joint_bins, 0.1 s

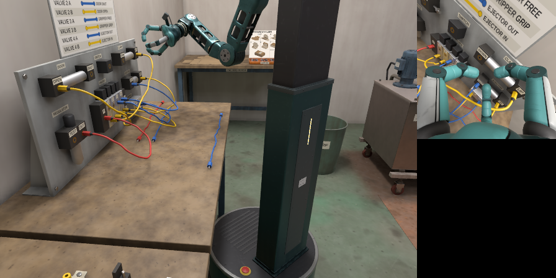R joints -10 17 106 83 -108 43, 455 293 1151, 32 89 -33, 94 -34 1, 31, tips 0 -24 136, 20 12 136, -21 12 136. Torso joints 795. Base. Camera -690 864 1290, 71 -56 -42, -62 -78 -2

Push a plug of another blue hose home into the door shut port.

121 120 134 120 127 118 55 128 128 128 128 128 128 128 128 128 128 128 128 128
